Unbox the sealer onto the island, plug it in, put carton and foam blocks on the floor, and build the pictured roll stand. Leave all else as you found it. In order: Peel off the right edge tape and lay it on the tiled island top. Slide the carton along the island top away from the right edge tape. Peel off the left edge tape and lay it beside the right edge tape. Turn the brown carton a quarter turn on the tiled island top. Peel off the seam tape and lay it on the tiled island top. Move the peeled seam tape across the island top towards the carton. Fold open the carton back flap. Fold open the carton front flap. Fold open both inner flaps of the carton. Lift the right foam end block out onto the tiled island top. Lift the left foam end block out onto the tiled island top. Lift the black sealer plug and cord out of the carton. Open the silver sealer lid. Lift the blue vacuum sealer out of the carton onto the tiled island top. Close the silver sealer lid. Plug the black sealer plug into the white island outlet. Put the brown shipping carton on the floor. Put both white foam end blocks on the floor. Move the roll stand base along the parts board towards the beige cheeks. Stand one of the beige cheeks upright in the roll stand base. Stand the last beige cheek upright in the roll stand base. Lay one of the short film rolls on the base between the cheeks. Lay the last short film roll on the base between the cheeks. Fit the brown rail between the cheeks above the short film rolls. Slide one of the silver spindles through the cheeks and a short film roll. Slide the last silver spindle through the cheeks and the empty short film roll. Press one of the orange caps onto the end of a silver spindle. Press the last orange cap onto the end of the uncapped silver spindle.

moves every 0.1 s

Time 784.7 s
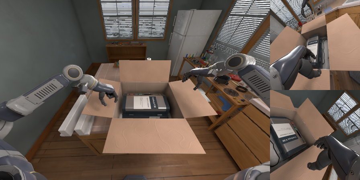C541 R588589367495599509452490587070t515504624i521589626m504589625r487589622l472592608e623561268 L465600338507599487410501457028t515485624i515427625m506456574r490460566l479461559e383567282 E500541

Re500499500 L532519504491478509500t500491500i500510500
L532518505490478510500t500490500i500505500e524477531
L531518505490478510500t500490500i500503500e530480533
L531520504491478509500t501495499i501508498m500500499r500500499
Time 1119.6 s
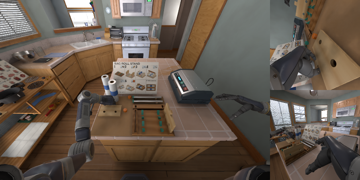C541 R625602329423564498464459584096t515488623i520603625m504606625r487606622l471604602e621589258 L451649375505586550400504504020t514479625i515432625m506456574r490460566l479461559e438625283 E500541

Lt501494500i500504500
Lt501494500i500504500
Lt501493499i500504500
Lt501493499i500505500
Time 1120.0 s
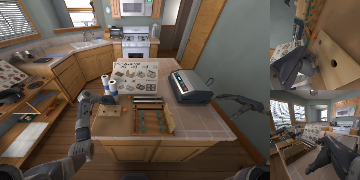C541 R625602329423564498464459584096t515488623i520603625m504606625r487606622l471604602e620589258 L451649375505586550400504504013t513474625i515436625m506456574r490460566l479461559e438625283 E500541

Lt501493500i500505500
Lt502496499i500503499
Lt502490497i501509497m500500498r500499498l500499498
Lt503484495i503514495m500500497r500500497l501500497
Lt503486496i502511496m500500497r500500497l501499497
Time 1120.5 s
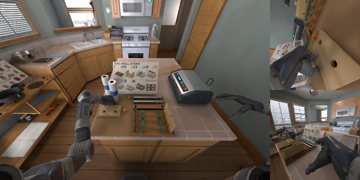C541 R625602329423564498464459584096t515488623i520603625m504606625r487606622l471604602e621589258 L451649375505586550400504504010t514472624i516438625m507456571r490460564l479461557e438625283 E500541

Lt503485496i502513496m500500497r500500497l501499497
Lt503483495i502514495m500500497r500500497
Lt502489497i501509497m500500497r500500497l500500498
Lt502492498i501506498m500500497r500500497l500500498
Lm500500497l500500498
Lm500500497r500499498l500499498
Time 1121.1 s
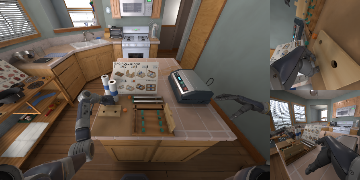C541 R625602329423564498464459584096t515488623i520603625m504606625r487606622l471604602e620589258 L451649375505586550400504504011t514472624i516438625m507456566r491460559l479460553e437625283 E500541

Lm500500497
hold
Lr499499499
hold
hold
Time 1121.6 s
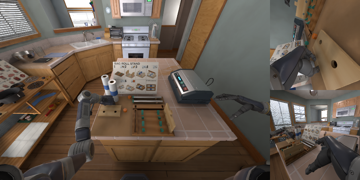C541 R625602329423564498464459584096t515488623i520603625m504606625r487606622l471604602e620589258 L451649375506586550400504504011t514472624i516438625m507456563r490458557l479459552e437625283 E500541

L499492497497500500500
L499483496494500500500
L499475494492500500500
L499471490490500500500
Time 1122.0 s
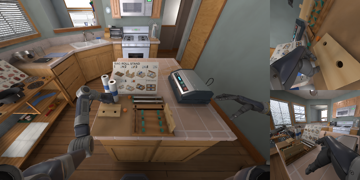C541 R625602329423564498464459584096t515488623i520603625m504606625r487606622l471604602e620589258 L451643373505590543400504504011t514472624i516438625m507456563r490458557l479459552e437622286 E500541

L499471486489500500500t501491498i500509498m500499500r500499499
L499473484489500500500t501489498i501510497l500499499
L499476481489500500500t502487497i502512496
L499478478489500500500t501486496i502514495r500499499
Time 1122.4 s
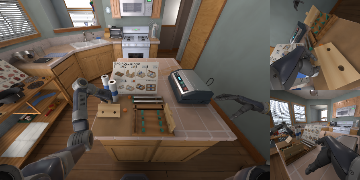C541 R625602329423564498464459584096t515488623i520603625m504606625r487606622l471604602e620589258 L451631366505596528400504503010t514472624i515438625m507455563r490458557l478458551e435618292 E500541

L499482475488500500500t501485496i502516495
L498485473488500499500t502484495m500500499e491497501
L499489472489500499500e475499494
L499492471490500500500i503516494e466499489
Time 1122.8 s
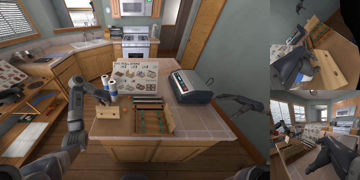C541 R625602329423564498464459584096t515488623i520603625m504606625r487606622l471604602e620589257 L451624354505599511400505502010t514471624i515438625m507455562r490457556l478458551e430617291 E500541

L498489475497500500500e474501487
L499483481506500499500e485504488
L500475487515500499500e493506489
L501470492522498500500
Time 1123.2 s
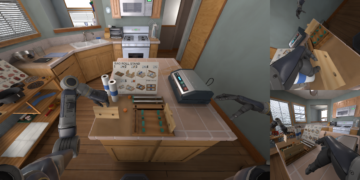C541 R625602329423564498464459584096t515488623i520603625m504606625r487606622l471604602e621589258 L451615346505597523400505502010t514472624i516438625m507455562r490457556l478458551e422619286 E500541

L506470494522493501500
L512474494519487502500
L518482495512481502500
L521489495506477502500
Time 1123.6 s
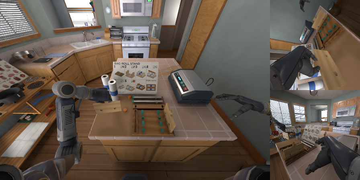C541 R625602329423564498464459584096t515488623i520603625m504606625r487606622l471604602e621589258 L457605345493589545402503479010t515472624i516438625m507455562r490457556l478458551e425623281 E500541

L523493495503475502500
L523495495501474501500
L523497496499474500500
L522497496499474500500
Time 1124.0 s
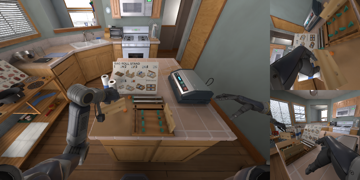C541 R625602330423564498464459584096t515488623i520603625m504606625r487606622l471604602e620589258 L466604343476588541415501447010t515472624i516438625m507455562r490457556l478458551e431624283 E500541

L522497496500474501500
L521497496499475501500
L516497497499481501500t500484496
L511498498500486500500
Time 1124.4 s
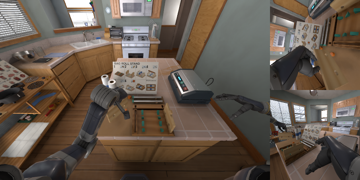C541 R625602329423564498464459584096t515488623i520603625m504606625r487606622l471604602e620589258 L475603341462588529439500421010t515472624i516438625m507455562r490457556l478458551e439620290 E500541

L509498498501489500500
L509496499501490500500e535503497
L509497499500488500500e560510483
L511501496499486501500e564508478
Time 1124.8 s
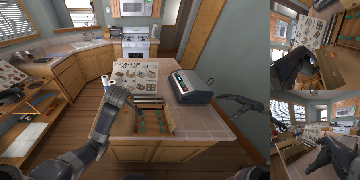C541 R625602329423564498464459584096t515488623i520603625m504606625r487606622l471604602e621589258 L480602341458588520457500410010t513472624i516439625m507455562r490457556l478458551e455621288 E500541

L512501496499485502500t503483495i502515495e551501482
L513499497499484501500e542495487
L518499497499481501500e542490487
L524500496499479501500e544487485
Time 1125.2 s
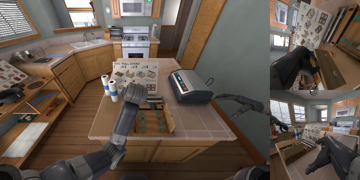C541 R624602330423564498464459584096t515488623i520603625m504606625r487606622l471604602e620589258 L487602339453588506483498402010t514472624i516438625m507455562r490457556l478458551e476620281 E500541

L525501495500484501500e535489486
L523503495500490501500e524492488
L520504496e518494488
L518505496e515497486
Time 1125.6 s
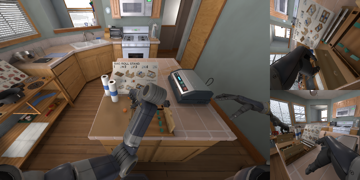C541 R624602329423564498464459584096t515488623i520603625m504606625r487606622l471604602e620589258 L496604338452588499496497400010t514472624i516438625m507455562r490457556l478458551e487616275 E500541

L514508496501500500500e512499486
L510510496e508501486
L505512497e504503488
L501511499e501503491
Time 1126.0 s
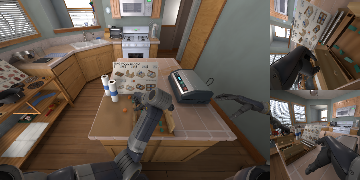C541 R624602330423564498464459584096t515488623i520603625m504606625r487606622l471604602e620589258 L502608337452588500496498400010t514472624i516438625m507455562r490457556l478458551e491617269 E500541

L499507499
hold
hold
hold
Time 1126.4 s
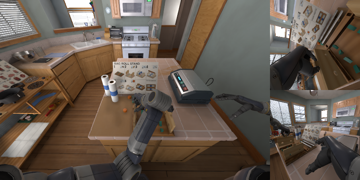C541 R624602330423564498464459584096t515488623i520603625m504606625r487606622l471604602e620589258 L502610337452588500496498400010t514472624i516438625m507455562r490457556l478458551e491618267 E500541

hold
hold
hold
hold
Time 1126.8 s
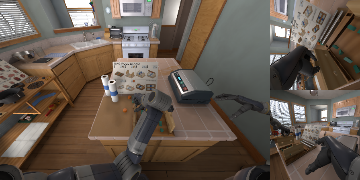C541 R624602330423564498464459584096t515488623i520603625m504606625r487606622l471604602e620589258 L502610337452588500496498400010t514472624i516438625m507455562r490457556l478458551e491618267 E500541

hold
hold
L500503500499498500500
L501506502498496500500e506496498
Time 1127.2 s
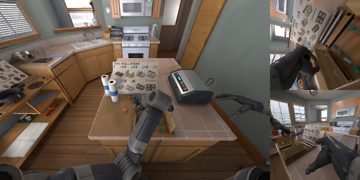C541 R624602330423564498464459584096t515488623i520603625m504606625r487606622l471604602e620589258 L502611337451587498498497400010t514472624i516438625m507455562r490457556l478458551e491618268 E500541

L501507502499496500500e508496495
L501507501499498500500e505498495
L500508500e501501497
L499508500501500500500
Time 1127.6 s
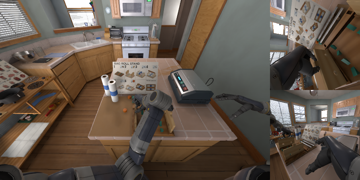C541 R624602330423564498464459584096t515488623i520603625m504606625r487606622l471604602e620589258 L503615338452587496501495400010t514472624i516438625m507455562r490457556l478458551e493617266 E500541

L498507499503500500500
L499505498504500500500
L499505495504500500500
L499505494504500500500
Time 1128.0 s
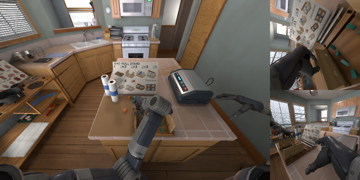C541 R624602330423564498464459584096t515488623i520603625m504606625r487606622l471604602e620589258 L503618337451587500501501400010t514472624i516438625m507455562r490457556l478458551e490620263 E500541

L499503496t501484495
L499500498
hold
hold
Lt500492498i501508498
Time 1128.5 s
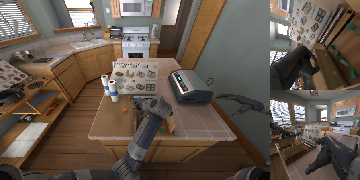C541 R624602330423564498464459584096t515488623i520603625m504606625r487606622l471604602e620589258 L503618337452587501501502400010t514472624i516438625m507455562r490457556l478458551e489621262 E500541

Lt501500500i500500501
Lt500501500i500499500
Lt500502500i500498500
Lt500503500i500497499
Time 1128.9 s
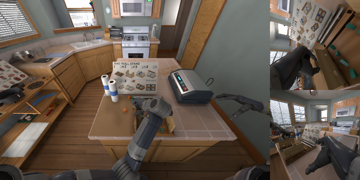C541 R624602330423564498464459584096t515488623i520603625m504606625r487606622l471604602e620589258 L503618337451587501501502400013t514474624i516436626m507455562r490457556l478458551e489621262 E500541

Lt500507500i500491500m500501503r500501502l500501501
Lt501508500i500490500m500501506r500500504l501502505
Lt501505500r500501504l500501503
Lm499500506l500501505
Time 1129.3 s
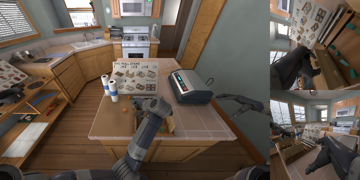C541 R624602330423564498464459584096t515488623i520603625m504606625r487606622l471604602e620589258 L503618337451587501501502400024t514481624i516427625m507456567r490457559l479460554e489621262 E500541

Lm499500506r500503504l500501504
Lr500502504
Lm500500503l501501502
Lr500500502l501500501
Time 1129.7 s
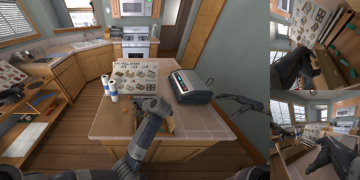C541 R624602330423564498464459584096t515488623i520603625m504606625r487606622l471604602e620589258 L503618337451587501501502400026t515482624i516425625m506456573r490460564l478461559e489621262 E500541

Lr500500502
L499496499l500500501
L499490499
L499482498
L499475499
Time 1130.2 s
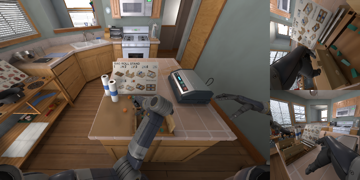C541 R624602330423564498464459584096t515488623i520603625m504606625r487606622l471604602e620589258 L503615337451587501501502400026t515482624i516425625m506456574r490460566l478461560e491619264 E500541

L499474499e517485501
L499478499e519485495
L499486498e513489496
L498494498
